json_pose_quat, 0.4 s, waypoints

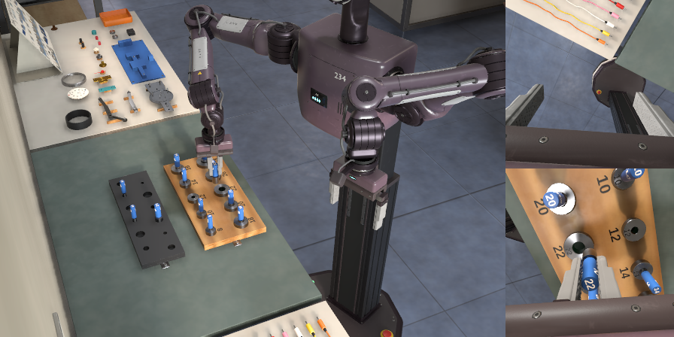R 304 -300 96, 1 0 -100, 82 -57 1, 17. L 428 322 401, 0 0 -100, 0 -100 0, 110. Base. Camera 1320 921 1350, -55 -56 -62, -71 70 -1
{"right": {"position": [0.304, -0.300, 0.096], "rotation": [0.003, 0.886, 0.464, 0.003], "gripper": 0.017}, "left": {"position": [0.428, 0.322, 0.401], "rotation": [0.000, -1.000, 0.000, 0.001], "gripper": 0.110}, "base": [0.000, 0.000, 0.000]}

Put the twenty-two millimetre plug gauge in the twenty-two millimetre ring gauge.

{"right": {"position": [0.287, -0.290, 0.092], "rotation": [0.001, 0.886, 0.464, 0.002], "gripper": 0.000}, "left": {"position": [0.428, 0.322, 0.400]}}
